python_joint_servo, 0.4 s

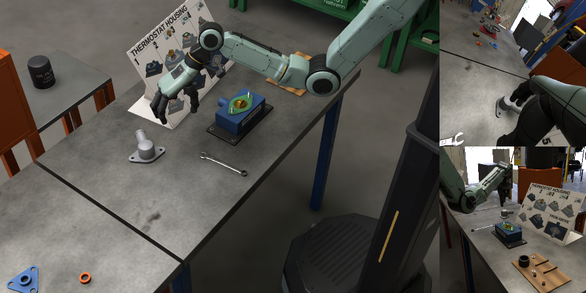R joints -41 23 91 19 -82 -29, 491 465 151, 0 0 -100, 30 95 0, 80, tips 20 7 149, 31 106 150, 8 105 150, -13 48 80. Torso joints 780. Camera -530 1148 1276, 53 -44 -72, -65 -76 -1
arm.servo_j([-0.714, 0.401, 1.594, 0.328, -1.432, -0.500])
arm.gripper.move(0.080)
arm.move_thumb(0.020, 0.007, 0.149)
arm.move_index(0.031, 0.106, 0.150)
arm.move_middle(0.008, 0.105, 0.150)
arm.move_ring(-0.013, 0.048, 0.080)
torso.move(0.780)

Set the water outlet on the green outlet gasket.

arm.servo_j([-0.725, 0.588, 1.260, 0.468, -1.386, -0.803])
arm.move_middle(0.008, 0.106, 0.150)
